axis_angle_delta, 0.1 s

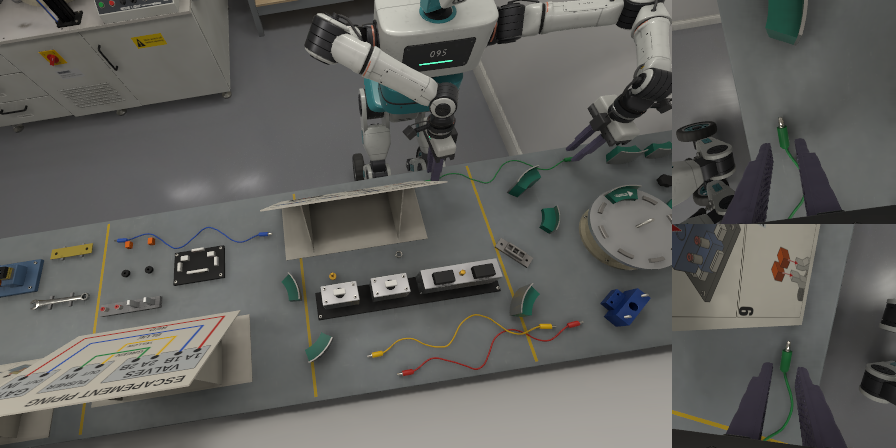R 448 -46 47, 18 8 -98, -98 -4 -19, 27. L 437 386 45, 0 -7 -100, 100 3 0, 27. Base. Camera 920 -341 894, -38 -2 -93, 11 99 -6

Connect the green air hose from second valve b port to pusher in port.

right position: 0.2 0.0 -2.3; rotation: 0.86 -0.39 0.33 0.1
left position: 0.1 0.0 -2.4; rotation: -0.80 -0.52 0.31 0.1
